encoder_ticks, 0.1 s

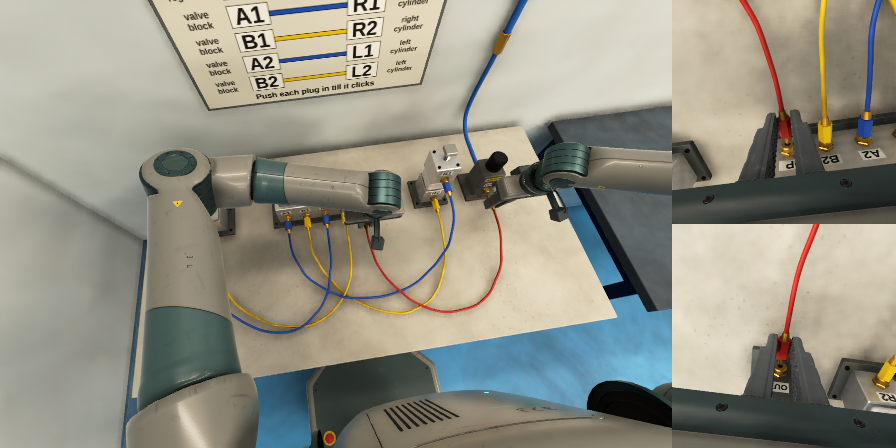R joints 85 64 -110 121 -116 65 -117, 523 -356 54, 20 1 -98, -1 100 1, 17. L joints 80 17 -103 113 63 -81 101, 517 1 53, 20 0 -98, 0 100 0, 17. Torso joints 804. Base. Camera 207 116 797, 39 -4 -92, -14 -99 -1
3020,2777,792,3424,732,2783,722,17,2961,2237,872,3335,2766,1124,3199,17,804,0,0,2048

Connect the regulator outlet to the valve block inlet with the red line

3020,2768,795,3414,732,2785,722,0,2964,2238,870,3324,2769,1132,3189,0,803,0,0,2048
